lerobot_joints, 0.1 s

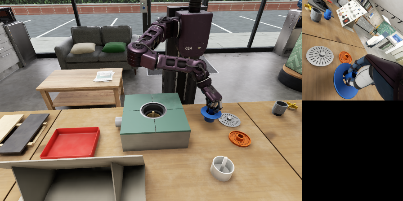R joints 80 35 -98 117 46 -56 53, 456 6 106, 0 0 -100, 75 66 0, 13, tips 12 29 104, 20 52 104, 6 57 105, -9 36 47, -18 35 42. Torso joints 730. Base. Camera 1027 -313 567, -82 6 -57, 8 100 -1
{"j1.pos": 79.6, "j2.pos": 35.4, "j3.pos": -98.3, "j4.pos": 117.1, "j5.pos": 46.3, "j6.pos": -55.8, "j7.pos": 53.5, "grip.pos": 16, "thumb_x.pos": 11.7, "thumb_y.pos": 29.4, "thumb_z.pos": 103.9, "index_x.pos": 19.9, "index_y.pos": 51.9, "index_z.pos": 104.1, "middle_x.pos": 6.0, "middle_y.pos": 57.5, "middle_z.pos": 105.0, "ring_x.pos": -8.9, "ring_y.pos": 36.1, "ring_z.pos": 46.6, "little_x.pos": -18.3, "little_y.pos": 34.8, "little_z.pos": 42.5, "t1.pos": 730.1, "forward.pos": 0.0, "left.pos": 0.0, "turn_left.pos": 0.0}

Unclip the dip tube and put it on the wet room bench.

{"j1.pos": 76.3, "j2.pos": 34.9, "j3.pos": -99.3, "j4.pos": 115.5, "j5.pos": 42.2, "j6.pos": -54.2, "j7.pos": 54.3, "grip.pos": 0, "thumb_x.pos": 13.3, "thumb_y.pos": 46.6, "thumb_z.pos": 96.8, "index_x.pos": 18.6, "index_y.pos": 45.8, "index_z.pos": 102.0, "middle_x.pos": 4.9, "middle_y.pos": 47.1, "middle_z.pos": 101.0, "ring_x.pos": -9.1, "ring_y.pos": 36.3, "ring_z.pos": 46.3, "little_x.pos": -17.9, "little_y.pos": 34.8, "little_z.pos": 42.5, "t1.pos": 729.8, "forward.pos": 0.0, "left.pos": -0.2, "turn_left.pos": 0.0}
